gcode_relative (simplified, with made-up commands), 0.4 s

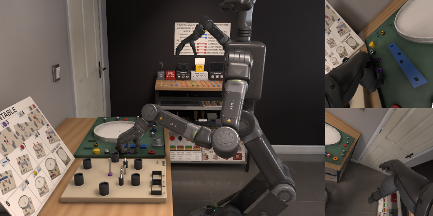R 305 -330 353, 0 0 -100, 100 0 0, 96, tips 15 -12 123, 21 106 124, 4 106 125, -13 107 122, -28 104 102. L 430 375 3, 0 0 -100, -97 -24 0, 3, tips 18 -33 106, 18 -58 108, 7 -44 67, -10 -41 59, -21 -40 54. Base. Camera 40 1368 524, 23 -93 -28, -97 -24 1

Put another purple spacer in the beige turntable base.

T2 G91 G1 X-0.8 Y0.1 Z15.6 A0.0 B0.0 C0.0 S0.0
T2 M100 (middle) 0.0 -1.0 -0.9
T2 M100 (little) -0.4 -1.1 -1.2
